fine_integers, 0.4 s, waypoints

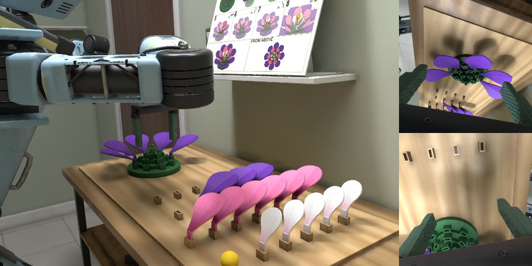R 386 -182 149, -1 2 -100, -99 -10 1, 92. L 401 203 225, 2 -44 -90, 100 8 -2, 110. Base. Camera 3 -1014 351, 52 83 -21, 84 -53 -4
38649,-18152,14869,-23256,20950,357,9217,40082,20309,22518,18783,20472,-4587,11000,0,0,0

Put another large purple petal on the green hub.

42449,-27559,14814,-12918,28463,90,9217,40070,20303,22510,18792,20481,-4586,11000,-7,-10,-1
